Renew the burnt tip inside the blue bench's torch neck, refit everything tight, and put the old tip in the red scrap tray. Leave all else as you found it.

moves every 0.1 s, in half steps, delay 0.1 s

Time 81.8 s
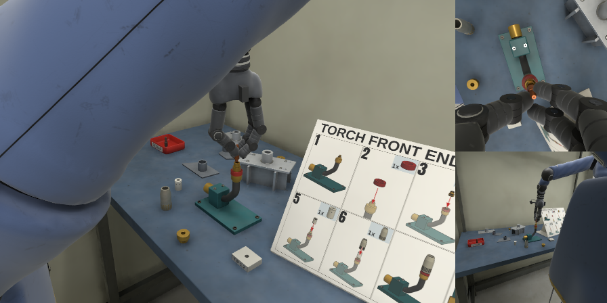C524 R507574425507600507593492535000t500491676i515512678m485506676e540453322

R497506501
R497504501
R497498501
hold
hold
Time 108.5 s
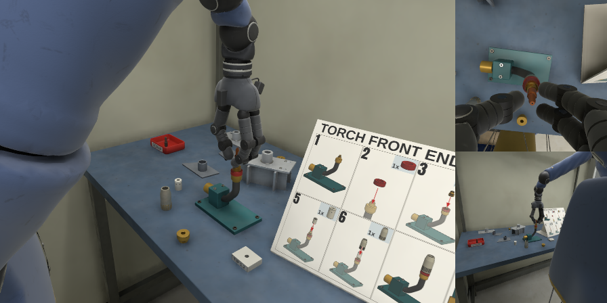C524 R506579426500600500575499434016t500480676i515518678m485518678e521438329

R504498497499404502500e475482505
R504498500499404502500
R504496500500402500500
R504498500500404500500t500502500i500497500m500497500e472486506
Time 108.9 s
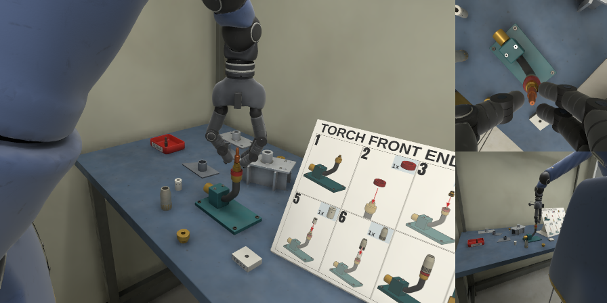C524 R507579425500600499600500501016t500480676i515518678m485518678e515433329

R502498501500424500500t500505500i500495500m500495500
R499498502500450500500i500495500m500495500
R499498502500474500500t500505500i500495500m500495500
R499498502500490500500t500505500i500500499m500495500
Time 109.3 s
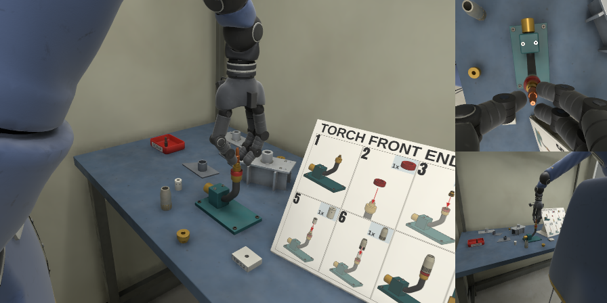C524 R508579425501600500584500555009t500484676i515515678m485514678e510431330

Rt500505500m500495500
Rt500501500i500498500m500499500
R497498501500502500500t500503498i500494499m500498499
R497498501500514500500
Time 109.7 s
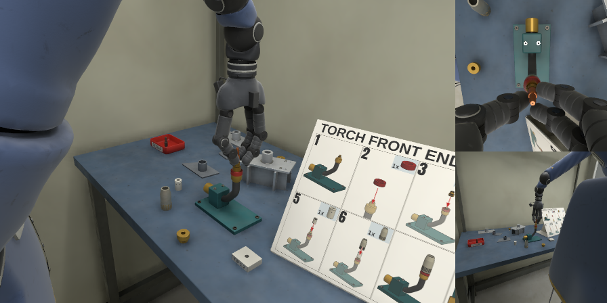C524 R508579425500600500581500558003t500487677i515515678m485509678e510430330

R496498500500530500500t500505498i500493498m500497499e509506500
R493498501500556500500
R491498500500582500500m500498499
R491498500501596498500t500506498i500493498m500498499e534520495
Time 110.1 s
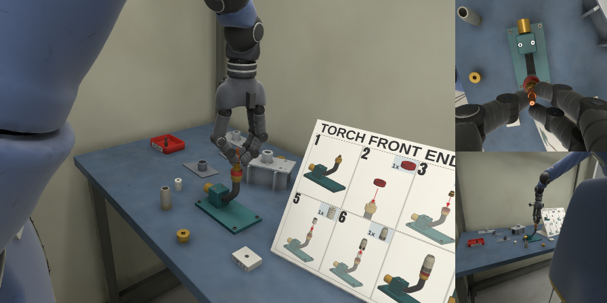C524 R508579425500600500593500538001t500487676i515513678m485507677e512432329

R492498503499598497500t500506497m500498499e528518499
R489498503498598499500t500508496i500492497m500497499
R491498504500600500500t500509496m500497499e532524499
R493498505501598498500i500490496
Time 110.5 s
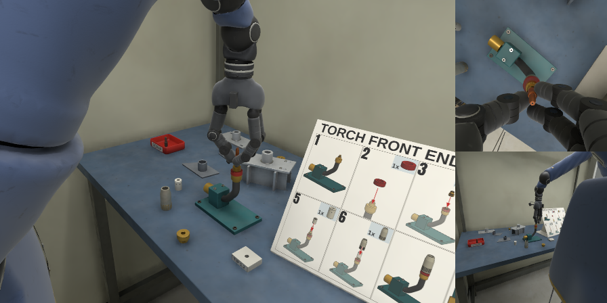C524 R506579426500600499594500467000t500488676i515513679m485505676e519436329

R493498505501600498500
R494498506501598498500e529524504
R496498507498600499500e526524507
R496496507498600499500e526524507
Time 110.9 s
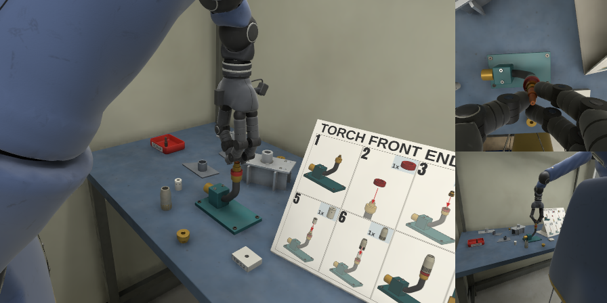C524 R505579427500600500539500408000t500488676i515513678m485504676e526442329

R498498508501600498500e528526503
R499498506501598498500e528526503
R499498506501598498500
R502498505500600500500e527526505
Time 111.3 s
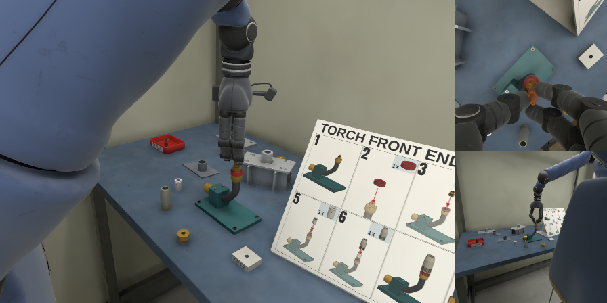C524 R505579428500600500466500406000t500488676i515513678m485504676e532447330

R502498505500600500500
R503498504499600497500
R504496502499600497500e523526503
R504498502500600500500
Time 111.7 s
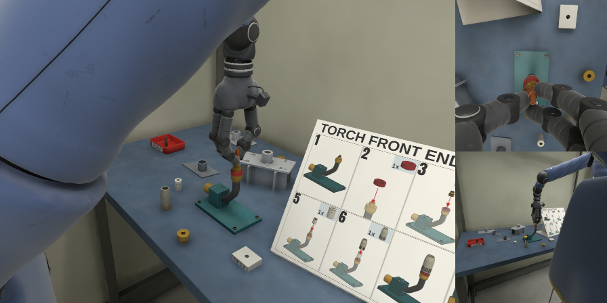C524 R506579429500600500416500446000t500488676i515513679m485504676e536451330

R502498501500598500500e523524499
R503498499499600497500
R501498498499598497500
R502498496501598498500e522526496
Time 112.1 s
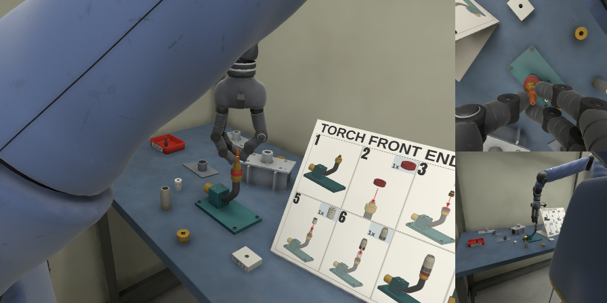C524 R508579429500600500402500518000t500488676i515513678m485504676e540456330

R502498496500600500500
R500496496500600500500e520524497
R500498496501598498500
R497498496499596497500e517522498
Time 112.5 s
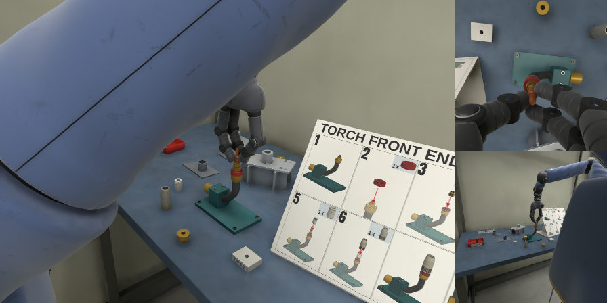C524 R509579428500600500440500580000t500488676i515513679m485504676e545461329

R497496496498594499500
R496498495500596500500e517522498
R496498495501596498500t500508497i500492497
R495496497501576498500t500503499i500496499
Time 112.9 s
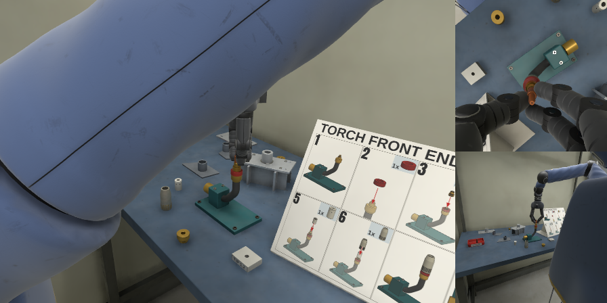C524 R509579427500600500507500600000t500488676i515513678m485504676e548465329

R496498500500554500500t500499500i500501500m500501500e508512497
R496498500500530500500t500498500i500502500m500502500
Rt500497500i500503500m500504501
Rt500497499i500504499m500505500
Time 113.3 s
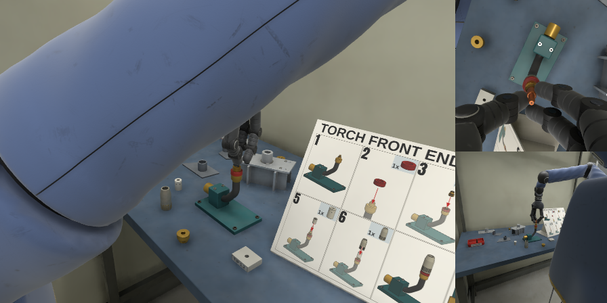C524 R509579426500600500549500587002t500485677i515514679m485504676e550467328

Rt500495500i500505500m500510501
Ri500503500m500510501
Rt500498500i500501500m500508502
Rm500505501
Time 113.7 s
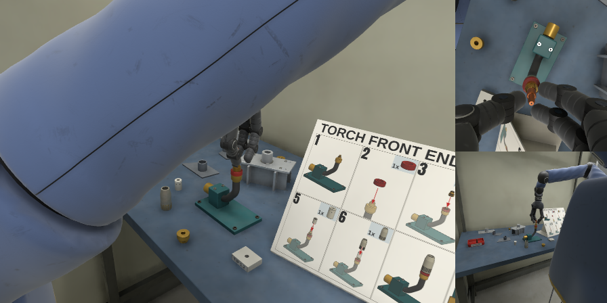C524 R509579426500600500549500587012t500481676i515518678m485513677e550467328

R498498499
hold
hold
hold
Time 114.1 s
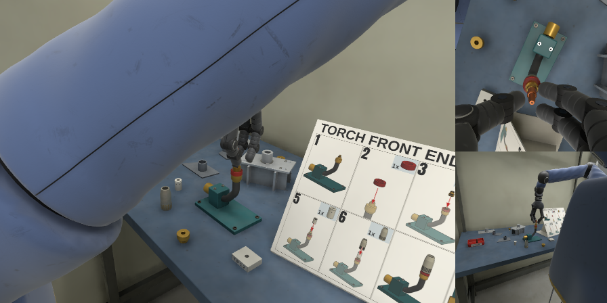C524 R509579426500600500549500587015t500481676i515518678m485517678e550467328

R498498504500460500500
R499498506500420500500e492490503
R499498506499404502500
R498498508499402502500e486482504
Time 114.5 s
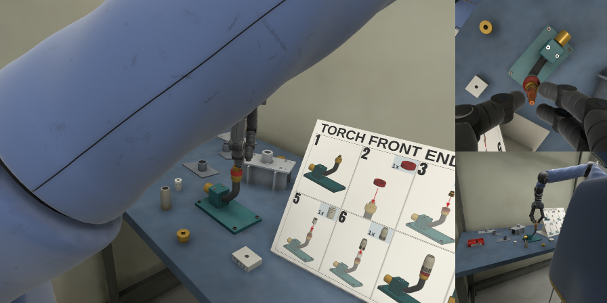C524 R509579427500600500513500599015t500481676i515518678m485518678e549466328

R496498507500402500500e482478504
R495498504500402500500e482480504
R494496506500402500500
R494496506500402500500e485482503
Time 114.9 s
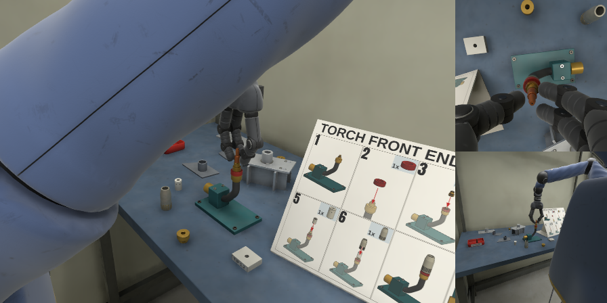C524 R509579428500600499443500582015t500481676i515518678m485518678e545462329

R493498505500402500500e484480505
R492498503500404500500e483480502
R492498503500404500500
R490498502499402502500e481482501
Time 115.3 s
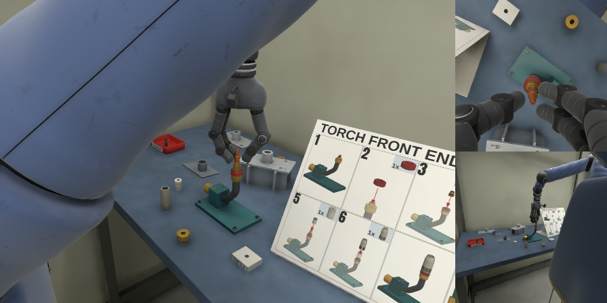C524 R508579429500600500403501523015t500481676i515518678m485518678e541457330

R490498502499402502500e479478500
R491498500500398500500e479478500
R492498498500398500500e480478499
R490496497499398502500e481478497
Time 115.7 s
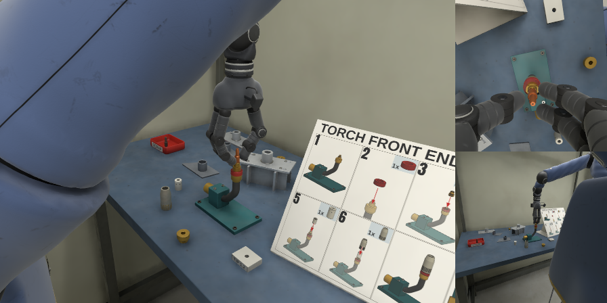C524 R507579429500600499413500451015t500481676i515518678m485518678e536452330

R493496496499400502500e481480497
R494498494502402501500e480480494
R494498494502402501500e480480494
R496498495500404500500e480480496
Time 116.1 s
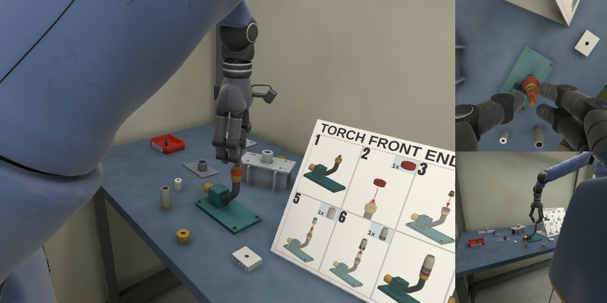C524 R506579428500600500470500405015t500481676i515518678m485518678e531447330

R496498495499404502500
R497498494499404502500e480482496
R499496493500404500500
R501498494500402500500e477480497
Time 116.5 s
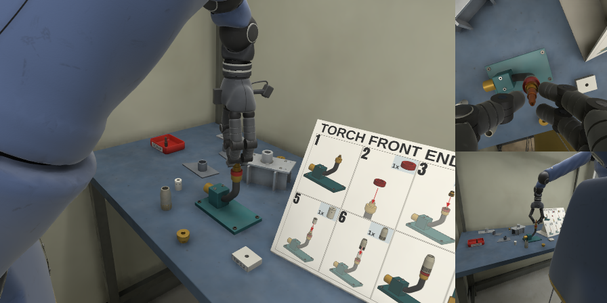C524 R506579427500600499541499409015t500481676i515518678m485518678e526442329

R502498496501402503500
R502498496499404502500e478480500
R502498496500404500500
R501496498500402500500e471480503
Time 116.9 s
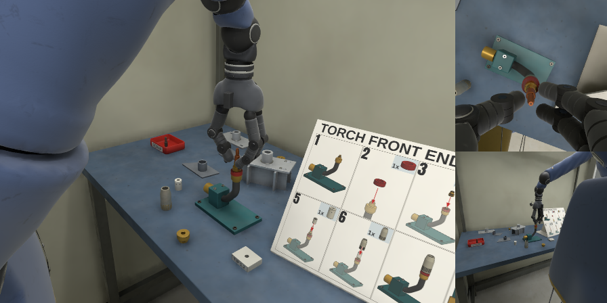C524 R506579425500600499591500459015t500481676i515518678m485518678e521437329

R503498499499402502500
R504496500499402502500e473482504
R504498502502408501500t500503500i500496500m500497500
R501498503502428501500t500504500i500495500m500496500
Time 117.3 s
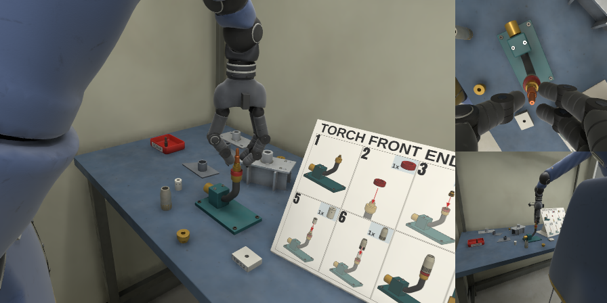C524 R508579425500600499595500530015t500481676i515518678m485518678e514433329

R502498501500452500500t500504500i500495500e486492506
R499498502500476500500t500504501i500495500m500496501
R497498501500492500500t500504500i500500499m500496500
Rt500505500i500500499m500495500
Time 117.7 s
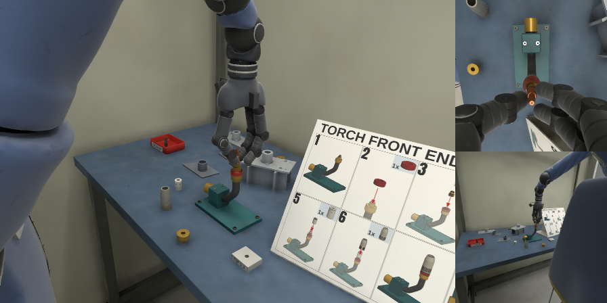C524 R508579426500600500582500558006t500485677i515514679m485513678e510431330

Rt500499500m500494500
R497498501500504500500t500502499i500498499m500499499
R496498503500516500500t500505498i500495499m500498499
R495498502500532500500t500509496i500492497m500497497
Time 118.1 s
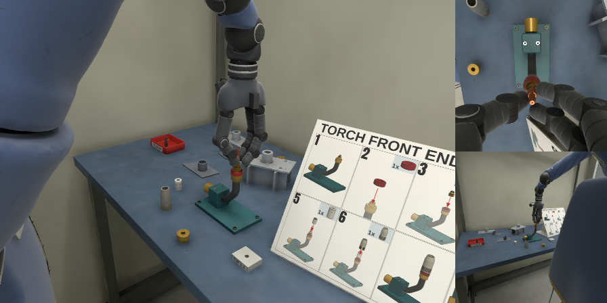C524 R508579426500600500584500554002t500487677i515514678m485509677e511431330

R493498501501558498500t500510496m500495498
R493498501499580497500t500510496i500492497e547530493
R492496503499590497500e563542492
R492496503500592500500
